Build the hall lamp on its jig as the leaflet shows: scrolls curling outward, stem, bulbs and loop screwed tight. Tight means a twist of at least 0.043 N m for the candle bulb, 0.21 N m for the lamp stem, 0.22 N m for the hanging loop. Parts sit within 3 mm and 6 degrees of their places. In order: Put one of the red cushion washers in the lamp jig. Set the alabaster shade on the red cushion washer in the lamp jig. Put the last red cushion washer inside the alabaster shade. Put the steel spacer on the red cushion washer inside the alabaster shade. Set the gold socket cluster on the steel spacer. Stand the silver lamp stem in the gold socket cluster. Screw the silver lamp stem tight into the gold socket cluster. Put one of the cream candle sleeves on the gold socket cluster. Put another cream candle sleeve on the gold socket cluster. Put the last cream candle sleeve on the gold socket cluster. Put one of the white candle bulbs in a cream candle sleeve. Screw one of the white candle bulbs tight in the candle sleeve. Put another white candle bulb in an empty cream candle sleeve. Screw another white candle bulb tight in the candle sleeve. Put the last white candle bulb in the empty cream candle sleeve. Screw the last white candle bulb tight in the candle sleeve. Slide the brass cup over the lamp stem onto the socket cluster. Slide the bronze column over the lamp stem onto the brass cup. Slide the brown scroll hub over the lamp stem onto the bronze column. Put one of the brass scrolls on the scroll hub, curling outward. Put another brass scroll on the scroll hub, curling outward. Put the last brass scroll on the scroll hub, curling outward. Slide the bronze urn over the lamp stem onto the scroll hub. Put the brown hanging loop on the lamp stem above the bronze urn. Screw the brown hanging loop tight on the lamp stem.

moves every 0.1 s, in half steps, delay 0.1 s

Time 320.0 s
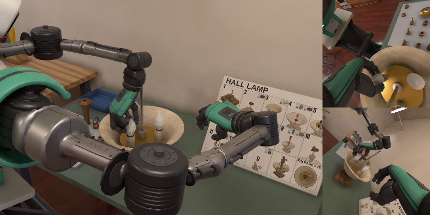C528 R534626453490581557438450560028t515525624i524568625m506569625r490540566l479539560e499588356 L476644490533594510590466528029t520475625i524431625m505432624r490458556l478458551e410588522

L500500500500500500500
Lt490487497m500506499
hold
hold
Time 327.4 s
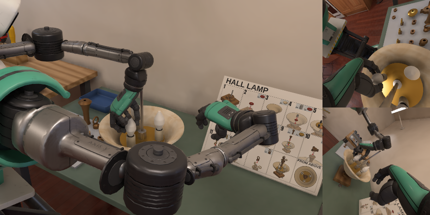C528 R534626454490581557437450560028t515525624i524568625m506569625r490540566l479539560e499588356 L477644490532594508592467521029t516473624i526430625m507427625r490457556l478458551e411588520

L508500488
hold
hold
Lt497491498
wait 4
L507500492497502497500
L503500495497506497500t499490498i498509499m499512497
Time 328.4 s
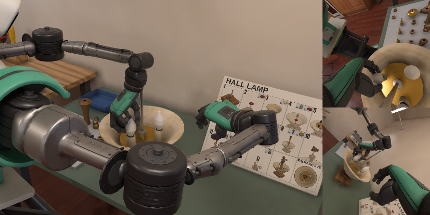C528 R534626454490581557437450560028t515525624i524568625m506569625r490540566l479539560e499588356 L477644490532594508592467521030t514473624i526430625m507427625r490457556l478458551e411588520

L502502496500506497500
L502500496500506497500
L500500497499506498500
L502500499499506498500
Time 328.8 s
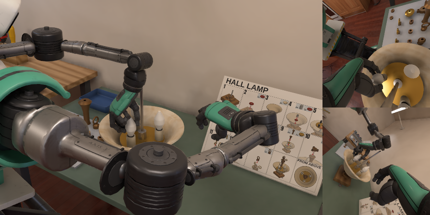C528 R534626453490581557438450560028t515525624i524568625m506569625r490540566l479539560e499588356 L477644490533594506593466517029t515475625i526431626m507429625r490457556l478458551e411588521

L500500500499508498500e501492502
L500500500500508497500
L500500500t499487497m500509497
hold
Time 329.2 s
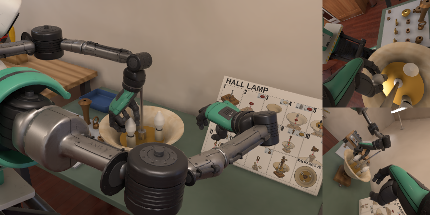C528 R534626453490581557438450560028t515525624i524568625m506569625r490540566l479539560e499589356 L477644490534594504593466512029t515475625i525432626m506430625r490457556l478458551e410587521

L501500502500500500500
hold
hold
L502500499
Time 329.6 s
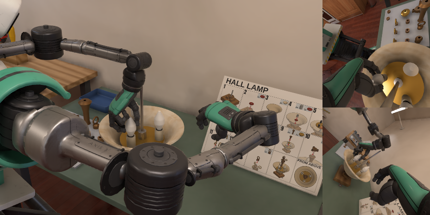C528 R534626453490581557438450560028t515525624i524568625m506569625r490540566l479539560e499589356 L477644490534594504593466512029t516475625i525432626m506430625r490457556l478458551e410587521

L503500497
hold
L506500498
L506500495
L506500495
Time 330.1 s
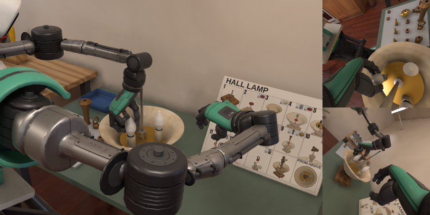C528 R534626454490581557437450560028t515525624i524568625m506569625r490540566l479539560e499589356 L477644490533594504593466512029t516475625i525431626m506430625r490457556l478458551e411587521

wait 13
L506500495
hold
hold
hold
hold
hold
hold
L505502493
L506502495i497509498m500509497
hold
hold
hold
hold
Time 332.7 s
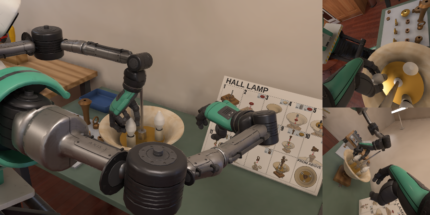C528 R534626454490581557437450560028t515525624i524568625m506569625r490540566l479539560e499589356 L477644490533594504593466512029t516474625i525430626m506429625r490457556l478458551e411587521

hold
hold
hold
L506500495
hold
hold
hold
L505500493
hold
hold
hold
hold
hold
hold
hold
hold
hold
L505500493
hold
Lt497489497
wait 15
Lt496489497
L506500495
hold
hold
hold
hold
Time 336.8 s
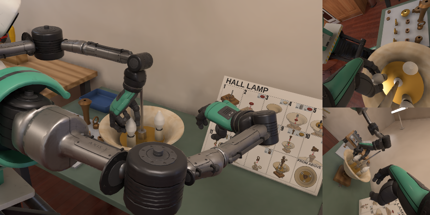C528 R534626454490581557437450560028t515525624i524568625m506569625r490540566l479539560e499589356 L477644489533594504593466512030t516474625i525430626m506429625r490457556l478458551e411587520

Lt498494499i499505499m500504499
Lt500501500i500501500m500501500
L505500496i500499500m500499500
L505498496t500502500i500499500m500499500
L502482499t500502500i499499500m500498500
L496462501500500500500t500503500i499498500m500498500
L489442506503494503500t499509500i499493499m500492500r500502504l500501503e497456503
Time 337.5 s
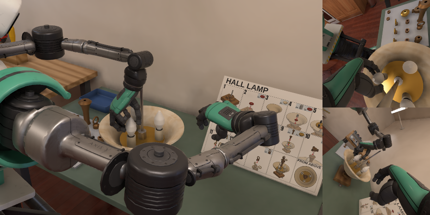C528 R534626453490581557438450560028t515525624i524568625m506569625r490540566l479539560e499589356 L478642489534594504593466512035t516477625i525426626m506426625r490457556l478458551e411587521

L481438515506490508500t499510500i499492499m500492500r500501504e496442501
L465450533510482512500i500494499m500495500r500502507l501502506e482438509
L445472553513476516500i500498500m500500499l500501503e468454524
L427500569512476518500m500501500r500500504l500500503e456482538
